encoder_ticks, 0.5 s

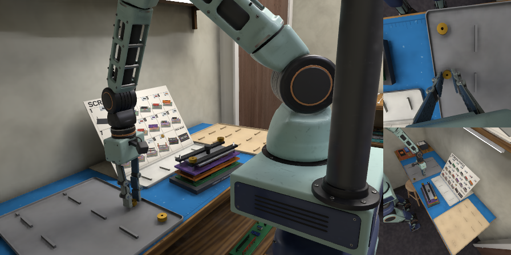R joints -33 40 -19 116 26 28 -13, 442 126 34, 0 0 -100, -14 99 0, 25. Torso joints 430. Base. Camera -140 562 430, 60 -75 -28, -79 -62 -5
1672,2500,1832,3373,2346,2364,1898,25,430,0,0,2048

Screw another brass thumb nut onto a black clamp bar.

1720,2352,1878,3381,2174,2473,1620,0,430,0,0,2048
